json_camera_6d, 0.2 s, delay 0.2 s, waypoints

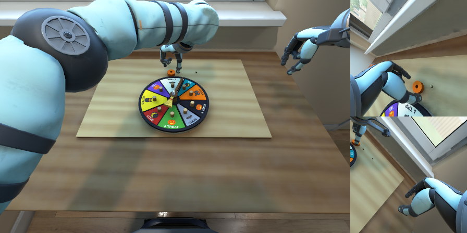R 292 -131 370, 0 55 84, 0 -84 55, 14, tips 13 21 105, 13 58 106, 5 37 62. L -15 -180 520, 0 55 84, 81 49 -32, 29, tips 13 -9 105, 13 -66 105, 5 -37 62. Base. Head 0 35. Camera 1160, 0 -55 -84
{"right": {"position": [0.292, -0.131, 0.370], "rotation": [-1.000, 0.001, -0.005, -0.004, -0.837, 0.547], "gripper": 0.014, "thumb": [0.013, 0.021, 0.105], "index": [0.013, 0.058, 0.106], "middle": [0.005, 0.037, 0.062]}, "left": {"position": [-0.015, -0.180, 0.520], "rotation": [0.582, -0.680, 0.445, 0.813, 0.488, -0.318], "gripper": 0.029, "thumb": [0.013, -0.009, 0.105], "index": [0.013, -0.066, 0.105], "middle": [0.005, -0.037, 0.062]}, "base": [0.000, 0.000, 0.000], "head": [0.001, 0.619]}

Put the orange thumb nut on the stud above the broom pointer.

{"right": {"position": [0.292, -0.131, 0.370], "rotation": [-1.000, 0.005, -0.003, -0.006, -0.837, 0.547], "gripper": 0.014, "thumb": [0.013, 0.021, 0.105], "index": [0.013, 0.058, 0.106], "middle": [0.005, 0.037, 0.061]}, "left": {"position": [-0.015, -0.172, 0.533], "rotation": [0.573, -0.687, 0.446, 0.819, 0.480, -0.314], "gripper": 0.026, "thumb": [0.013, -0.011, 0.105], "index": [0.013, -0.066, 0.105], "middle": [0.005, -0.037, 0.063]}, "base": [0.000, 0.000, -0.001], "head": [0.002, 0.620]}
